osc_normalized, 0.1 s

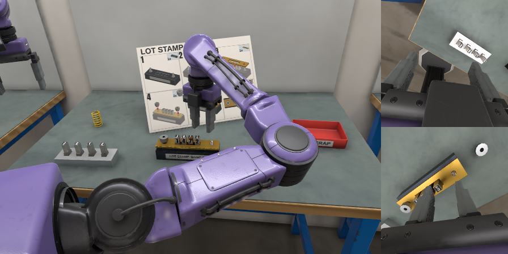R 418 -474 111, 0 0 -100, -75 -66 0, 38. L 557 -6 249, 0 0 -100, 0 -100 0, 94. Camera -242 -290 519, 84 -19 -52, -25 -97 -5

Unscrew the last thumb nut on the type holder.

[0.017, 0.036, -0.005, -0.005, 0.000, -0.101, 0.19, 0.000, 0.000, 0.000, 0.000, 0.000, 0.000, -1.00]
